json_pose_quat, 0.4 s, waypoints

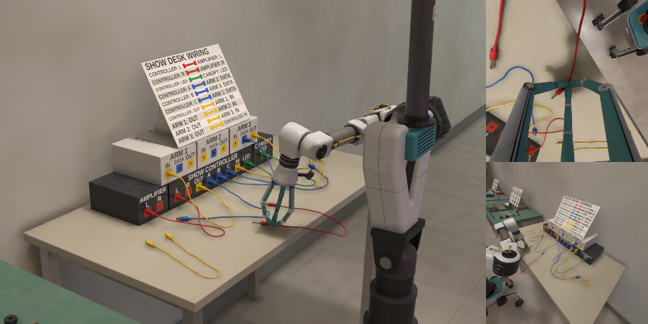R 460 -136 26, 21 4 -98, -38 92 -4, 1, tips 0 -5 200, 6 6 199, -4 6 199. Base. Camera -568 1484 940, 54 -76 -35, -81 -58 1
{"arm": {"position": [0.460, -0.136, 0.026], "rotation": [0.106, -0.197, 0.975, 0.001], "gripper": 0.001, "thumb": [0.000, -0.005, 0.200], "index": [0.006, 0.006, 0.199], "middle": [-0.004, 0.006, 0.199]}, "base": [0.000, 0.000, 0.000]}

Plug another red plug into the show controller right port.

{"arm": {"position": [0.476, -0.087, 0.020], "rotation": [0.123, -0.220, 0.968, 0.008], "gripper": 0.004, "thumb": [0.000, 0.011, 0.193], "index": [0.003, 0.002, 0.198], "middle": [0.004, -0.011, 0.193]}}
